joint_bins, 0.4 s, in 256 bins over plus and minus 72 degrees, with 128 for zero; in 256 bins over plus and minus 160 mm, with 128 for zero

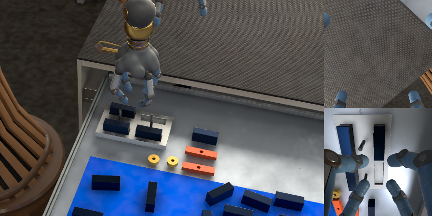R joints -56 87 103 103 97 78 79, 671 -161 107, 1 0 -100, 60 80 1, 51, tips 0 -35 179, 36 0 179, 0 35 178, -36 0 178. L joints 33 113 -104 102 -70 72 -26, 671 94 277, 0 0 -100, 0 -100 0, 195, tips 0 110 179, 110 0 179, 0 -110 179, -110 0 179. Torso joints 434. Camera 1051 -1281 1147, -19 71 -68, 94 33 8

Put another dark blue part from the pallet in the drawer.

124 126 133 136 133 125 123 67 128 128 128 128 128 128 128 128 128 128 128 128 128 128 128 128 128 128 128 255 128 128 128 128 128 128 128 128 128 128 128 128 127
